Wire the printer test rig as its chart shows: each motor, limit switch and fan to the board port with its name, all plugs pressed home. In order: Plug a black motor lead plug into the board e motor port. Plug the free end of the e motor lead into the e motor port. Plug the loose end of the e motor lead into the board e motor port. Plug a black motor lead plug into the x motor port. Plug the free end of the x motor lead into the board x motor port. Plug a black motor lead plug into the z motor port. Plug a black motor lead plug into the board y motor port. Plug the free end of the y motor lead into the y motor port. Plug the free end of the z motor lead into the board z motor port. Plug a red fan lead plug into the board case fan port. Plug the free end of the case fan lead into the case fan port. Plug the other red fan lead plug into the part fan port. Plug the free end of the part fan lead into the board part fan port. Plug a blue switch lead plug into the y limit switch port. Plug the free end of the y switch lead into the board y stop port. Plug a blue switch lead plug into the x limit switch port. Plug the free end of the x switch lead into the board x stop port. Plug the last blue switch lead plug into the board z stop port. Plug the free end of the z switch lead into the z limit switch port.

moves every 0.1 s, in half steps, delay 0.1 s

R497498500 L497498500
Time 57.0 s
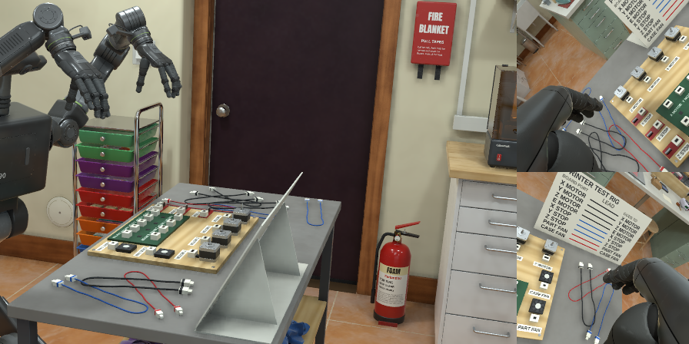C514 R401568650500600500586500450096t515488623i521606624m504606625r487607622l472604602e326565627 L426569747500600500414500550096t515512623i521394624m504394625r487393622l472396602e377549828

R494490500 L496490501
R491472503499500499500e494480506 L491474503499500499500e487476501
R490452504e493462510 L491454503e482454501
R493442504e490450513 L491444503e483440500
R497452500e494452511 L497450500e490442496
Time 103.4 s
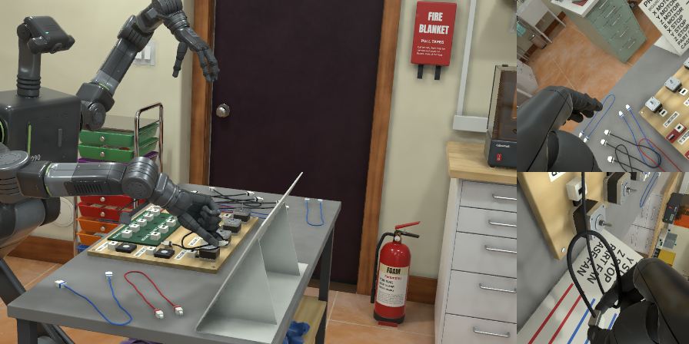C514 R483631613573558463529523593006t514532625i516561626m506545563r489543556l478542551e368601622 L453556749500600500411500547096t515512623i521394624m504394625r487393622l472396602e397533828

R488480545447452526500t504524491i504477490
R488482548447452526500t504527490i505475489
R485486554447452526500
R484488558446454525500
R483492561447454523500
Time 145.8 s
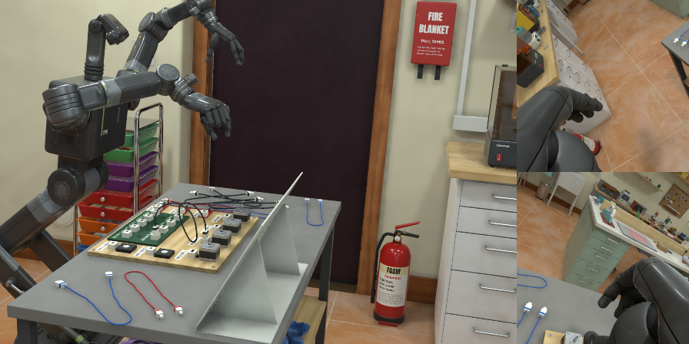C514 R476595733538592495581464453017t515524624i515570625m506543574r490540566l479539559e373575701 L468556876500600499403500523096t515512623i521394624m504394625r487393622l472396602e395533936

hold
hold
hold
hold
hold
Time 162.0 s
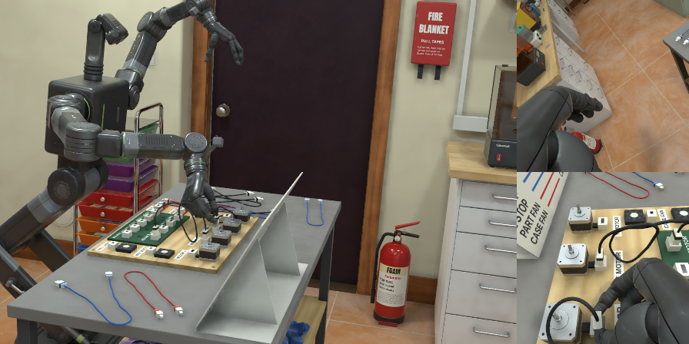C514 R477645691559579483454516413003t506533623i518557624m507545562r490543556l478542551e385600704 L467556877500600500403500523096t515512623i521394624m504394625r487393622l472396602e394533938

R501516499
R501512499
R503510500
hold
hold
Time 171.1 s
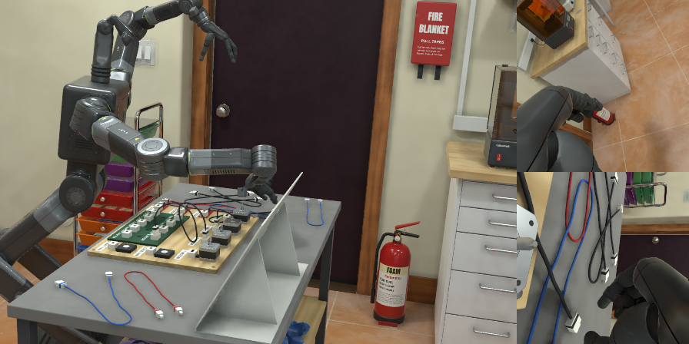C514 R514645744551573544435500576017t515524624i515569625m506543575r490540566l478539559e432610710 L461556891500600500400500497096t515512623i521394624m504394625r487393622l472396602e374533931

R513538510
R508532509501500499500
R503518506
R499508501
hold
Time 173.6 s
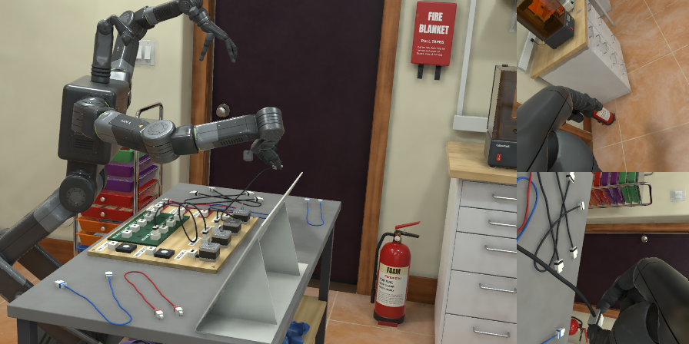C514 R517618746552573545435500576006t515532623i515562625m506545563r490543556l478542550e437598714 L461556891500600500400500497096t515512623i521394624m504394625r487393622l472396602e374533931

hold
hold
B496501495
B485502482
B470505463
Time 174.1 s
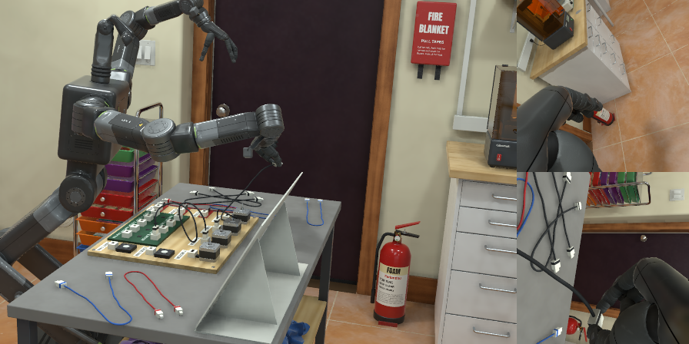C514 R516617744552573544435500576006t515532623i515562625m506545563r490543556l478542550e437597714 L462556890500600500400500497096t515512623i521394624m504394625r487393622l472396602e374533931

B458508448
B450509438
B450509438
B454508443
B467506458
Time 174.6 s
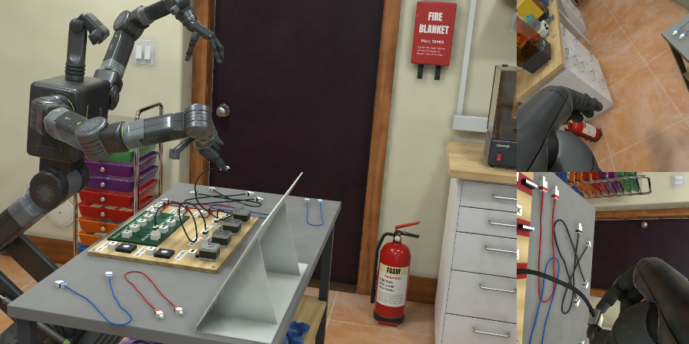C514 R473615720560572533452500587006t515532623i515562625m506545563r490543556l478542550e394597705 L448555874501600500401501517096t515512623i521394624m504394625r487393622l472396602e372533931

B481504476
hold
hold
hold
hold
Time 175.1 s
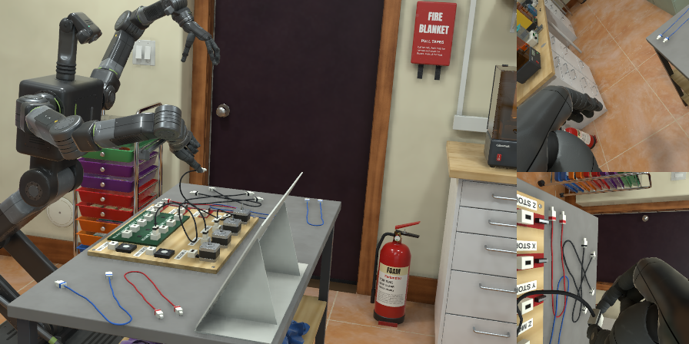C514 R462617715561573530457500590006t515532623i515562625m506545563r490543556l478542550e377597706 L447557870500600500403500523096t515512623i521394624m504394625r487393622l472396602e373533931

hold
hold
hold
hold
hold
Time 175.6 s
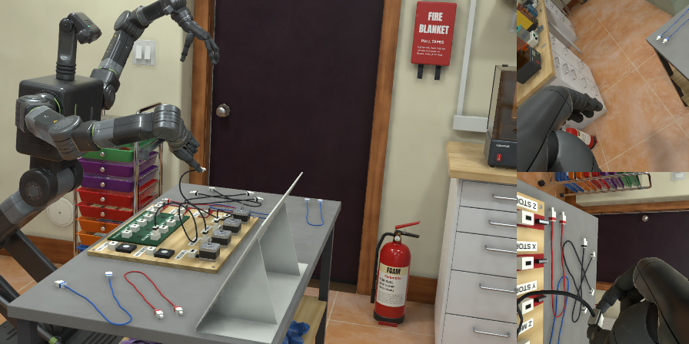C514 R461616715562573530457500590006t515532623i515562625m506545563r490543556l478542550e377597705 L446556870500600500403500523096t515512623i521394624m504394625r487393622l472396602e372533931

hold
hold
R494500500490492496500
R490506498480484491500
R485512496465472484500
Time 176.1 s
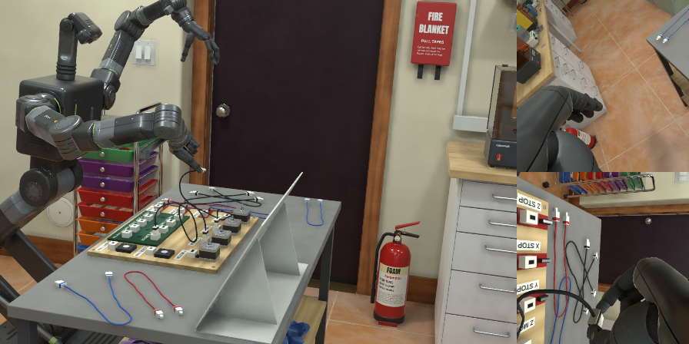C514 R461617715562573529454504589006t515532623i515562625m506545563r490543556l478542550e377597705 L446556870500600500403500523096t515512623i521394624m504394625r487393622l472396602e372533931

R480516491452462479500
R478518488445458478500
R478518491444456479500t500509497i502491497
R478518491444456482500t500511497i502489497
R480518491441456485500t500514496i502487496
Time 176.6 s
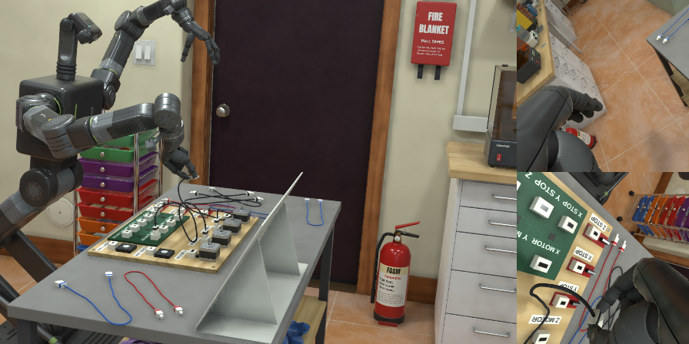C514 R457622712566572519433546558006t515532623i516562624m506545563r490543556l478542550e372596702 L446556870500600500403500523096t515512623i521394624m504394625r487393622l472396602e373533931

R480518491441456485500t501516495i502485495
R482518493441458488500t501509497i501491497
R482516493441458488500t502511497i502489497
R483514494441458491500t502508497i502491497
R485512496439458492500t502511497i502489497
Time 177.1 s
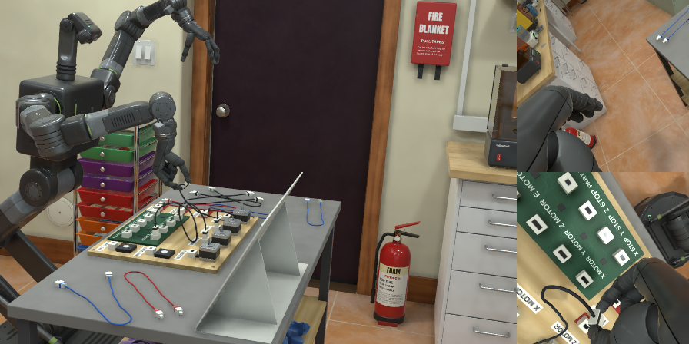C514 R453627709570571508429570498006t514533623i516562625m506545563r490543556l478542550e366595698 L446556870500600500403500523096t515512623i521394624m504394625r487393622l472396602e373533931

R486512497438458493500t502513495i502486495
R489512497439460495500t502516495i502484495
R489512497438460496500t502518494i502482493
R492512497438460499500t503520493i503480492
R490516498436460500500
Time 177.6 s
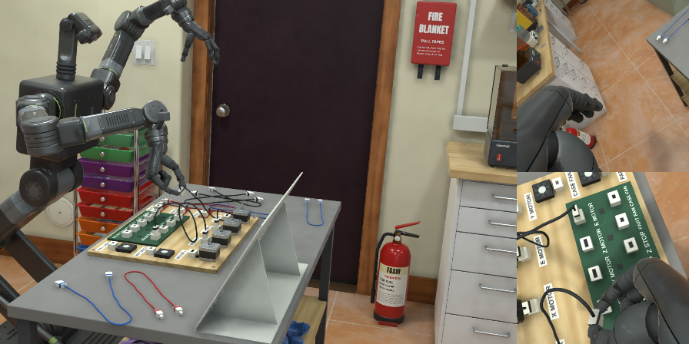C514 R450630708573568496444555438005t514533623i516562625m506545563r490543556l478542550e360595696 L446556870500600500403500523096t515512623i521394624m504394625r487393622l472396602e373533931

R493518498438462502500t503522492i503479492
R493524498438462502500
R494528500445466503500
R496532501452470505500e497506500
R499526501465480504500
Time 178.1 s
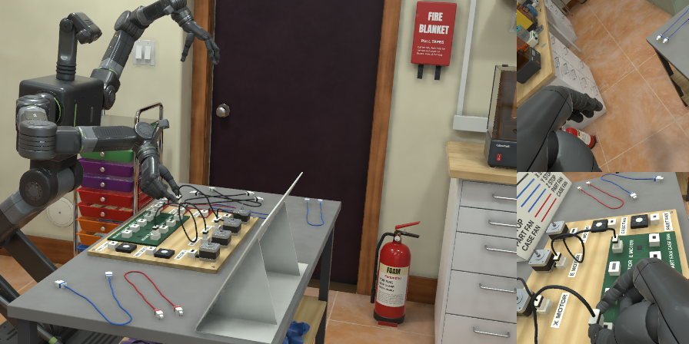C514 R448636707574565485470512405005t514534623i515562625m506545562r490543556l478542550e357598695 L446556870500600500403500523096t515512623i521394624m504394625r487393622l472396602e373533931

R500518500479488501500
R499510501490494501500t503518494i503481493
R499504501497498500500t503511497i502488496
Rt502508498i501491498
hold
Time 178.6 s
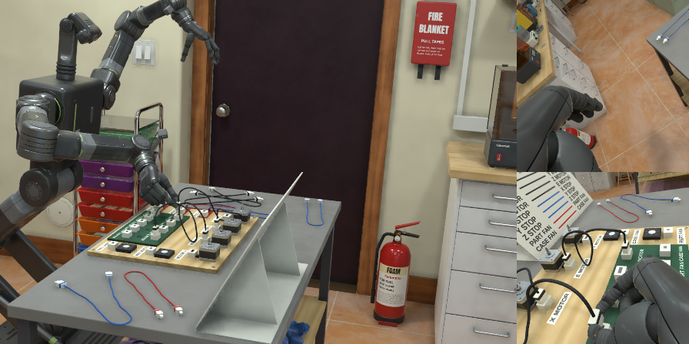C514 R448640707575564482478498402006t515533624i515562625m506545562r490543556l478542550e357598695 L446556870500600500403500523096t515512623i521394624m504394625r487393622l472396602e373533931

hold
hold
hold
R500498497
hold
hold
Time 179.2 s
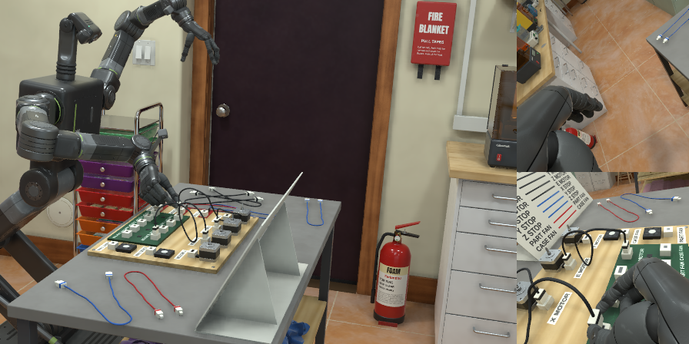C514 R448640707575564482478498402006t515533624i515562625m506545562r490543556l478542550e357598695 L446556870500600500403500523096t515512623i521394624m504394625r487393622l472396602e373533931

hold
R500502503500506500500
R500508503500510500500
R500512503
R500510500
R500506500
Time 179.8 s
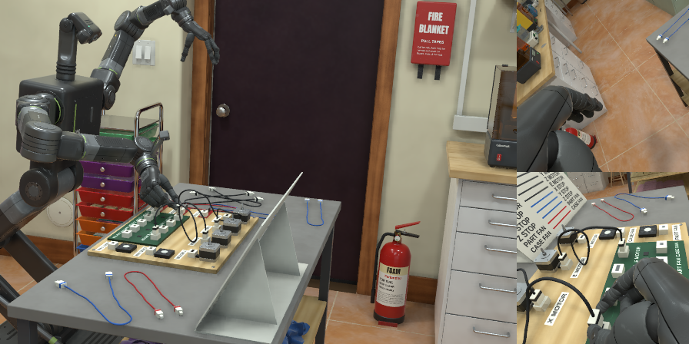C514 R448642707574564479474498404006t515533624i515562625m506545562r490543556l478542550e359599696 L446556870500600500403500523096t515512623i521394624m504394625r487393622l472396602e373533931

hold
hold
Rt500511497i502488496
Rt501514496i503485495
R499502501496500499500t502522491i504477490m500500501l501500501
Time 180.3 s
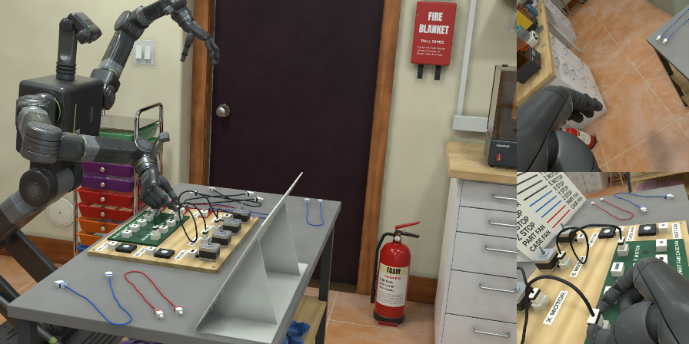C514 R448642707574564479474498404006t516533624i515562625m506545562r490543556l478542550e359600696 L446556870500600500403500523096t515512623i521394624m504394625r487393622l472396602e373533931

R497506503489498494500t503533485i506468484
R497512503487498493500t504536482i507465481
R497514503
R500518500
R501520499500500500500i507465480
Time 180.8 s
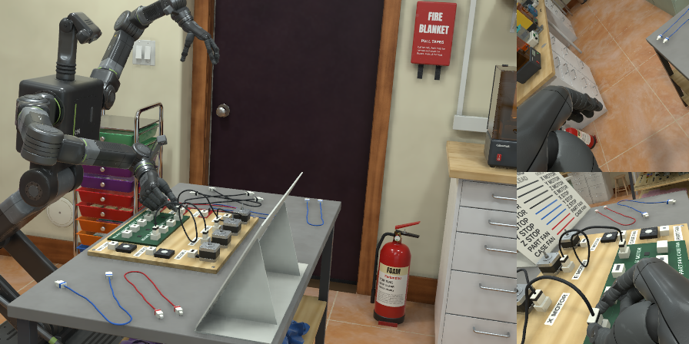C514 R448643707577559475474493404004t516534623i516561625m506545563r490543556l479542551e360601696 L446556870500600500403500523096t515512623i521394624m504394625r487393622l472396602e373533931

R501520499
hold
R501510499
R501506499
R501502499
R501500499
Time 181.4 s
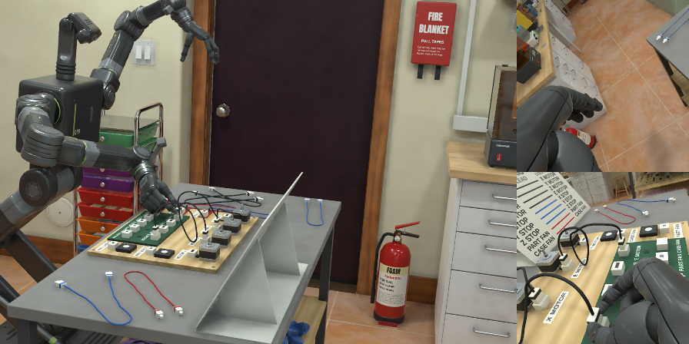C514 R448645707577559475474493404004t517534623i516561625m506545563r490543556l479542551e360602696 L446556870500600500403500523096t515512623i521394624m504394625r487393622l472396602e373533931

R501498499
hold
hold
R500498500t501519493i504481492
Rt501500500i500499500
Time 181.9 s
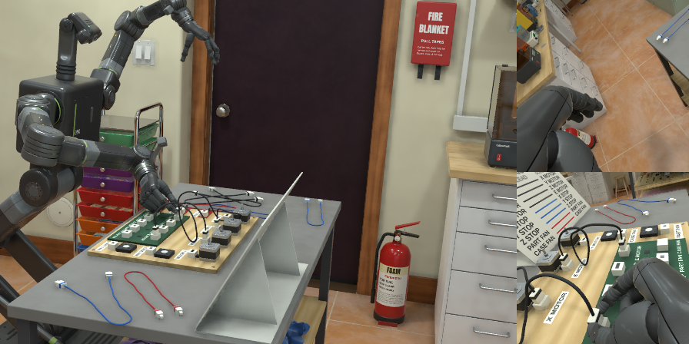C514 R448644707577559475474493404004t516534623i515561625m506545563r490543556l479542551e360602696 L446556870500600500403500523096t515512623i521394624m504394625r487393622l472396602e373533931

Rt500499500i499501500
R499494501t500498500i499501500
R487478507t500499500i500501500
R474458514t500498500i500502500
R456426526t500493500i500506499m500498503r500498503l500498502
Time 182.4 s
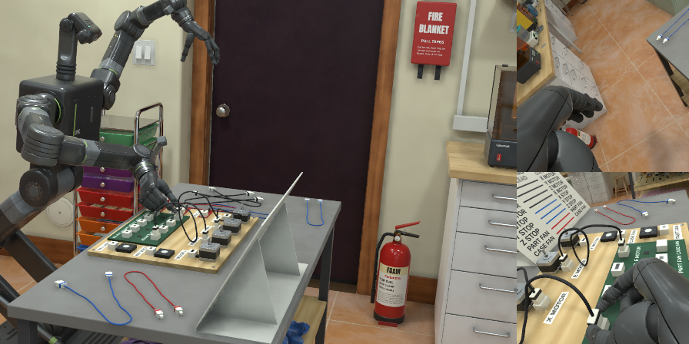C514 R447643707576560475474493404008t516532624i515564625m506545563r490543556l479542551e360601696 L446556870500600500403500523096t515512623i521394624m504394625r487393622l472396602e373533931

R440400533t499493500i499505500m500499503r500497504l501497503
R433386537500500503500m500499508r500498506l500499504
R436386534498498510500r500499503l500499503e480438494
R454400528498488533500m500500506r500500502e486416500
R474420517495478555500t500500501m500500502r500500502l500500502e487408507 Le500500500
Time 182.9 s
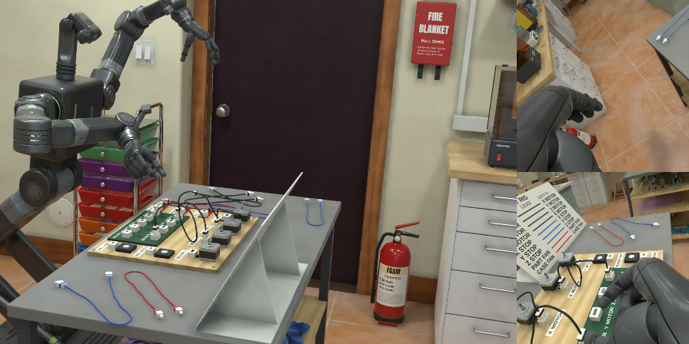C514 R434620715575561476475492403017t515525624i515570625m506543570r490541561l479540555e354592693 L446556870500600500403500523096t515512623i521394624m504394625r487393622l472396602e373533931

R497444503492468566500m500500502l500500502e489428508
R514456495486456563500m500500502r500500502e489446508
R526472489482446553500r500500502l500500502
R537470486480438542500r500500502
R546468481478432529500r500500502l501500502
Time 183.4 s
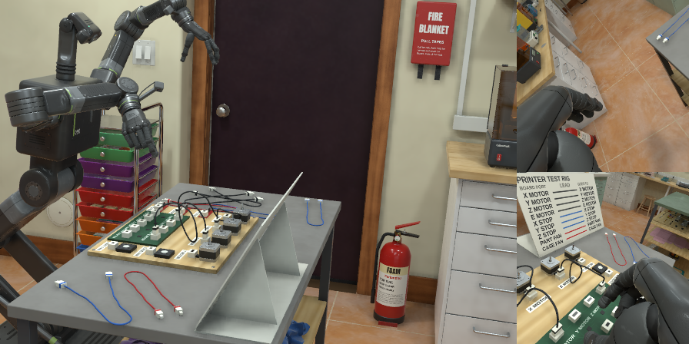C514 R432607717543589487513479403017t515525625i515570625m506543574r490540564l478539558e350576695 L446556870500600500403500523096t515512623i521394624m504394625r487393622l472396602e373533931

R554462475477430519500
R558460474474430508500
R558458474475434500500
R547466480478448491500
R533476485483466488500
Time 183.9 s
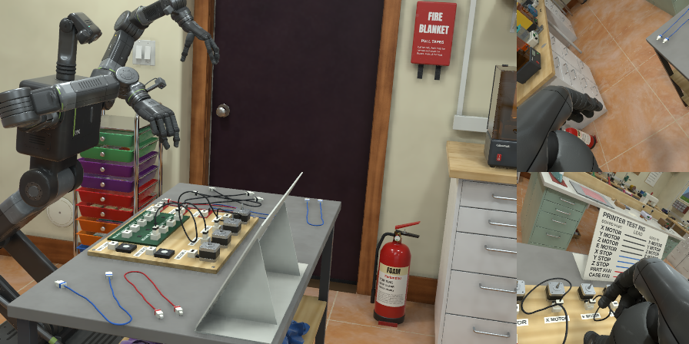C514 R445598711534594490567468433017t515525625i515570625m506543574r490540566l479539559e344577693 L446556870500600500403500523096t515512623i521394624m504394625r487393622l472396602e373533931

R516488493490482493500
R504494499496494496500
hold
hold
hold
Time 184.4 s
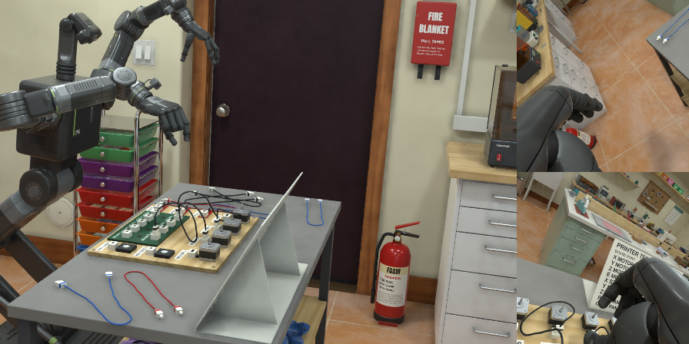C514 R449595709540591488575460448017t515525625i515570625m506543574r490540566l479539559e342579692 L446556870500600500403500523096t515512623i521394624m504394625r487393622l472396602e373533931

hold
hold
R501500501
hold
hold
R499498501
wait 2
B501499503
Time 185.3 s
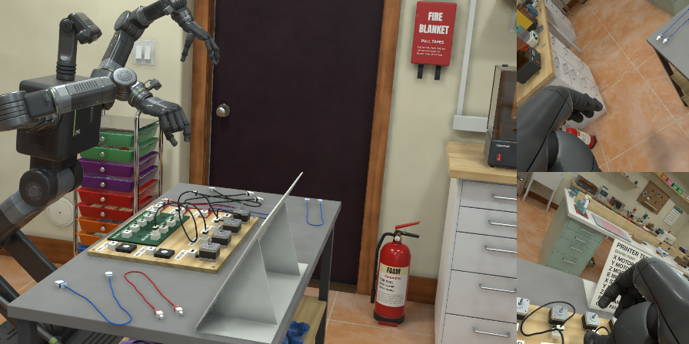C514 R450595709541591488575459448017t515525625i515570625m506543574r490540566l479539559e342579692 L446556870500600500403500523096t515512623i521394624m504394625r487393622l472396602e373533931

B504494513
B508488528
B513482543
R503504494501500501500 B517477555
B520473565
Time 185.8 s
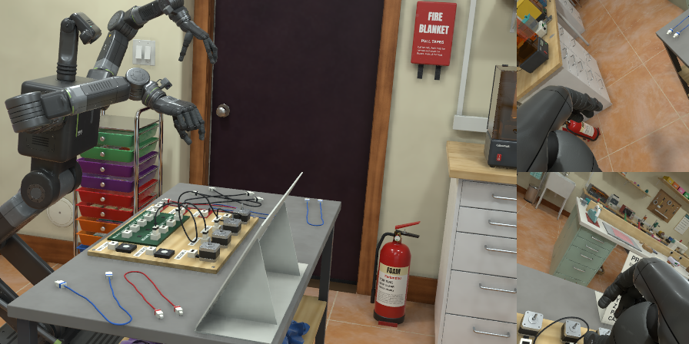C514 R462595715542590492579459455017t515525625i515570625m506543574r490540566l479539559e354579688 L444556874500600500401500514096t515512623i521394624m504394625r487393622l472396602e367533929

B522470571
B524468577
B524469576
B524470574
B521473566
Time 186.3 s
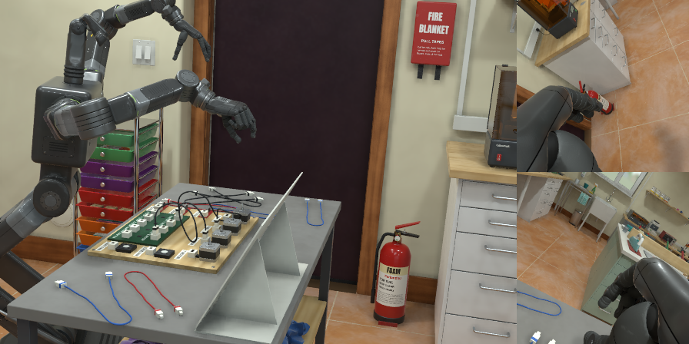C514 R497595734542591503589460477017t515525625i515570625m506543574r490540566l479539559e398579682 L437556884500600500401500488096t515512623i521394624m504394625r487393622l472396602e349533918

B519476559
B514481547
R496494504 B510485534
B505492519
hold
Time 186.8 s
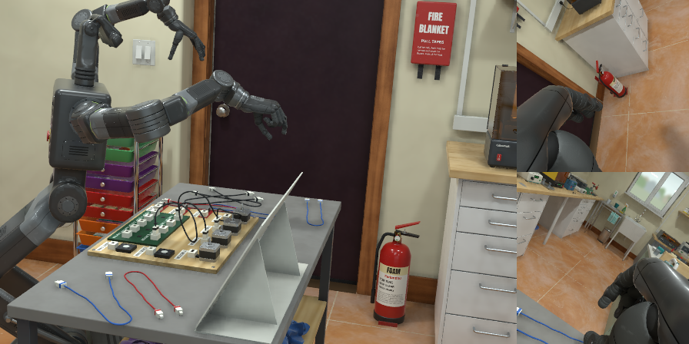C514 R517596753540591510591460493017t515525625i515570625m506543574r490540566l479539559e431579684 L432556890500600500404500470096t515512623i521394624m504394625r487393622l472396602e338533906

hold
hold
hold
hold
hold
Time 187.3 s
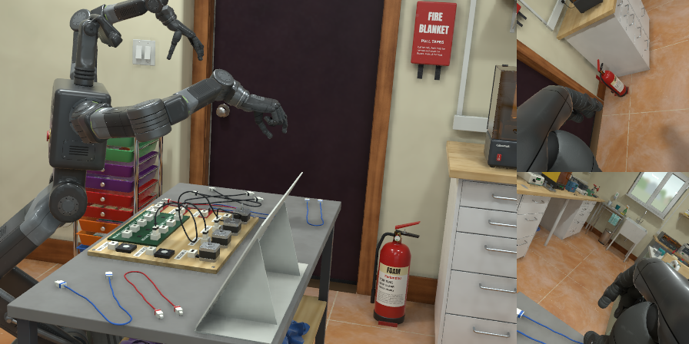C514 R517595754541591510591460493017t515525625i515570625m506543574r490540566l479539559e433579685 L431556890500600500405500470096t515512623i521394624m504394625r487393622l472396602e337533906

hold
hold
R490506510504508507500i500499500
R478518518510518516500
R464534532515534524500
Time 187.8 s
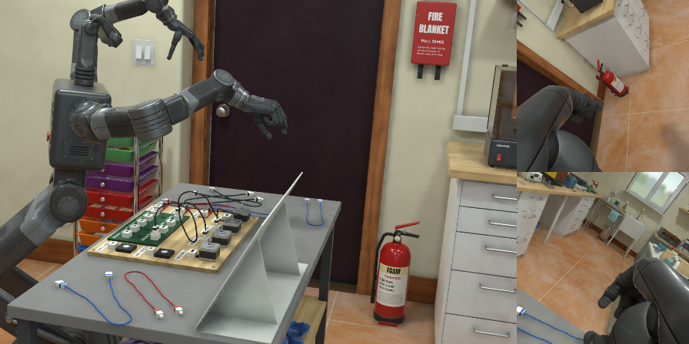C514 R516596755538592511592463489017t515525625i515570625m506543574r490540566l479539559e433578685 L432556890500600500405500470096t515512623i521394624m504394625r487393622l472396602e337533906

R451544542519546531500
R444550549521554533500
R441552551519558531500
R441552551518562530500
R443552550517564529500e545480576
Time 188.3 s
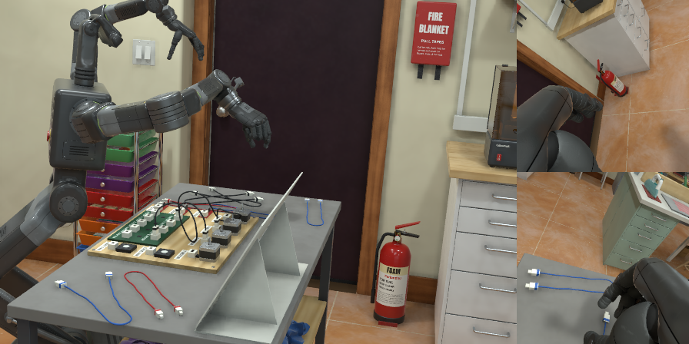C514 R504607764521597515587488452017t515525625i515569625m506543574r490540566l479539559e443574696 L432556890500600500405500470096t515512623i521394624m504394625r487393622l472396602e337533906

R444550546515564527500e534470573
R444548546514566529500e526456575
R446546542512566527500e517452572
R448542539512566527500e513458571
R453540537512568527500e515480561
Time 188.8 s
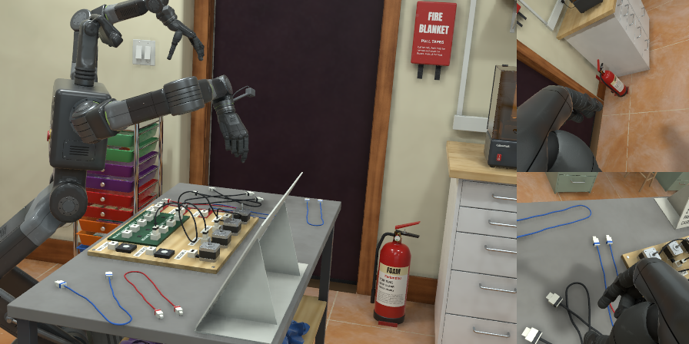C514 R488622777507598520541516410017t515525625i515569625m506543574r490540566l479539559e451566714 L432556890500600500405500470096t515512623i521394624m504394625r487393622l472396602e337533906

R457538536512568530500e519506548
R458538532512570533500e521522536
R464534526512568533500e518530522
R467530524514568534500e514532509
R470530521515566538500e513540499
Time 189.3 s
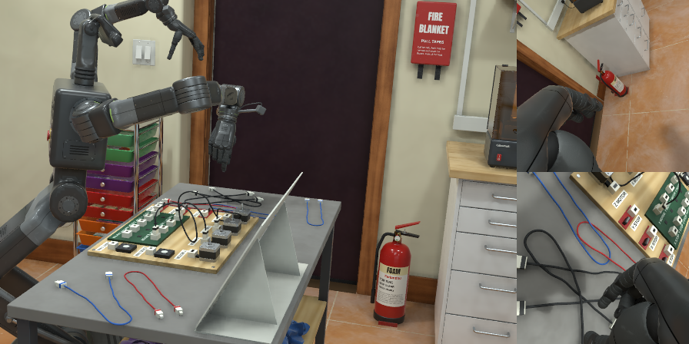C514 R477631786496595529477528407017t515525625i515569625m506543574r490540566l479539559e455567726 L432556890500600500405500470096t515512623i521394624m504394625r487393622l472396602e337533906

R474526517518564541500e510544487
R480528514518562544500e507548479
R484528510520558550500e506554475
R487532507523552553500e502560467
R491532503525542551500
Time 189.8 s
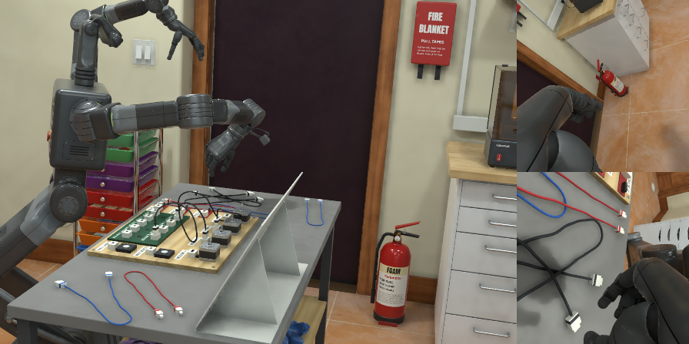C514 R471638791482585549423519439017t515525625i515569625m506543574r490540566l479539559e458578723 L432556890500600500405500470096t515512623i521394624m504394625r487393622l472396602e337533906

R494530500522532546500
R497524497518520533500
R497518497512512521500
R497508500
R497502500503502503500
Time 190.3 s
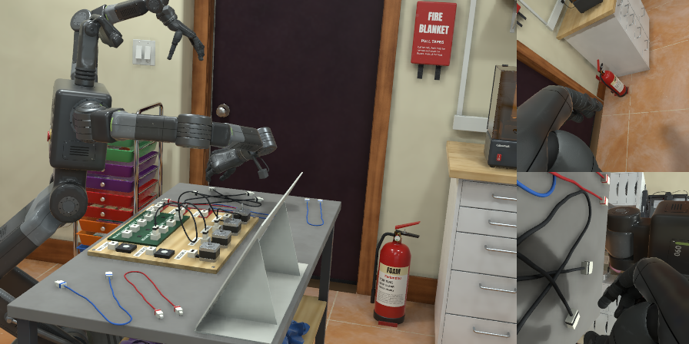C514 R470644792470569566409500459017t515525625i515569625m506543574r490540566l479539559e458591718 L432556890500600500405500470096t515512623i521394624m504394625r487393622l472396602e337533906

hold
hold
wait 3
R497498497
hold
hold
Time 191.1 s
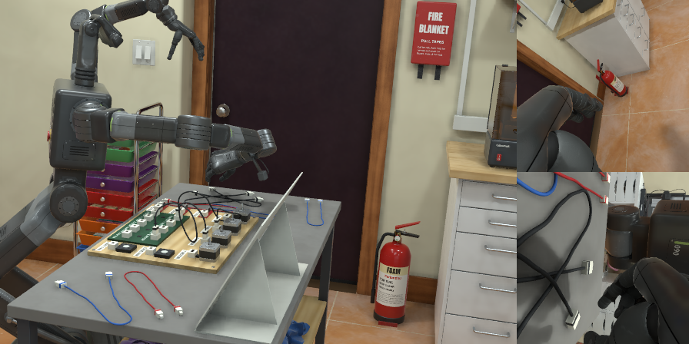C514 R470645792470568567409500459017t515525625i515569625m506543574r490540566l479539559e458592718 L432556890500600500405500470096t515512623i521394624m504394625r487393622l472396602e337533906

hold
R494510506
R491522514
R490534515
R491536514
R493530510
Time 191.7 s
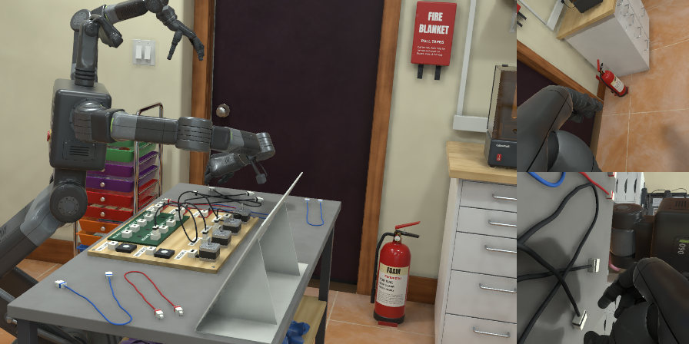C514 R469649794470568567409500459017t515525625i515569625m506543574r490540566l479539559e458594719 L432556890500600500405500470096t515512623i521394624m504394625r487393622l472396602e337533906

R496520504
R497508500
R499502499
hold
Rt500504500i500497500
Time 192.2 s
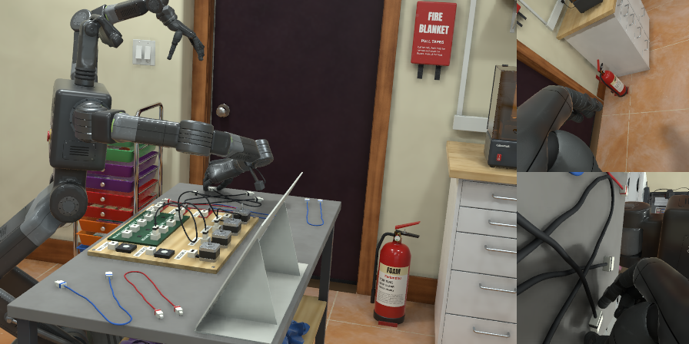C514 R468654796470568567409500459017t514525625i515569625m506543574r490540566l479539559e459596720 L432556890500600500405500470096t515512623i521394624m504394625r487393622l472396602e337533906

Rt500506500i500495500
R497500500t501506500
Rt501506500i501494500
Rt501506500i501494500
Rt501506500i501494500
R499498499t501506499i501492499
